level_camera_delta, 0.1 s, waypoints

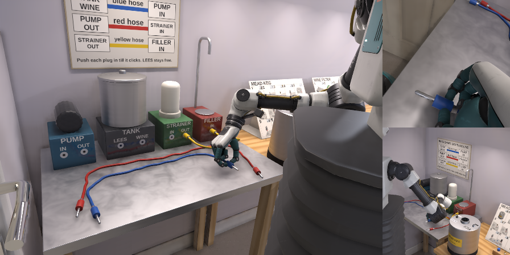R 151 415 738, 20 94 -26, -86 4 -51, 3, tips 18 33 106, 18 59 108, 7 44 67, -10 40 59, -21 40 54. Base. Camera 433, 2 35 93, 100 -6 0

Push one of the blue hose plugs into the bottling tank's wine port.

R466468511505546489497t502518489i505480487m500500497r500501498l500501497
